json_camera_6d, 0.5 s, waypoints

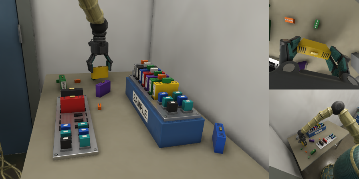R -187 -111 1222, -4 93 37, 87 -14 47, 89. Base. Camera 435, 5 -93 -37
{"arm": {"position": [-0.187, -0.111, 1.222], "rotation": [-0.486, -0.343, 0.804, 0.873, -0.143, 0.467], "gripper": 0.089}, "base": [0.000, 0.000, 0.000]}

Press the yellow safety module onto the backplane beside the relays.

{"arm": {"position": [-0.187, -0.121, 1.204], "rotation": [-0.597, -0.321, 0.735, 0.801, -0.186, 0.569], "gripper": 0.080}, "base": [0.000, 0.000, -0.001]}
